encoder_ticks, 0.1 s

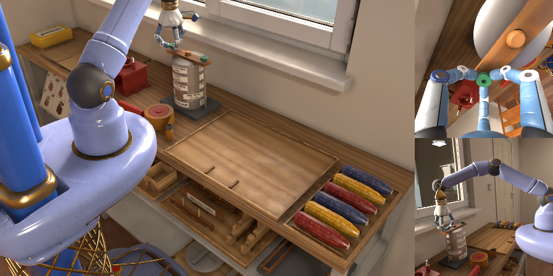R joints -13 51 28 65 -23 69 -146, 580 272 967, 0 0 -100, -99 -11 0, 23, tips 0 -19 134, 17 10 134, -16 10 134. Torso joints 555. Base. Camera -382 -800 1591, 59 55 -59, 68 -74 -2
1899,2626,2365,2792,1787,2830,383,23,0,-19,134,17,10,134,-16,10,134,555,0,0,2048

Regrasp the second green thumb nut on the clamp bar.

1883,2619,2332,2794,1814,2824,531,8,0,-15,128,7,5,125,-8,4,125,555,0,0,2048
